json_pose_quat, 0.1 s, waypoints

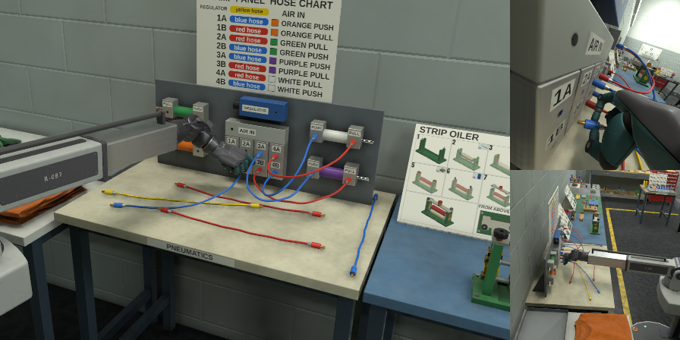R 890 -155 59, 39 -9 -92, 19 -97 17, 0, tips 17 36 105, 26 58 103, 7 32 69, -8 28 63, -17 31 55. Base. Camera -456 -975 719, 80 46 -38, 51 -86 4
{"arm": {"position": [0.890, -0.155, 0.059], "rotation": [0.068, 0.973, 0.109, 0.192], "gripper": 0.000, "thumb": [0.017, 0.036, 0.105], "index": [0.026, 0.058, 0.103], "middle": [0.007, 0.032, 0.069], "ring": [-0.008, 0.028, 0.063], "little": [-0.017, 0.031, 0.055]}, "base": [0.000, 0.000, 0.000]}

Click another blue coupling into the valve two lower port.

{"arm": {"position": [0.900, -0.152, 0.061], "rotation": [0.066, 0.970, 0.114, 0.204], "thumb": [0.021, 0.048, 0.096], "index": [0.021, 0.048, 0.096], "middle": [0.007, 0.033, 0.070], "ring": [-0.009, 0.028, 0.062], "little": [-0.016, 0.031, 0.057]}, "base": [0.000, 0.001, 0.000]}
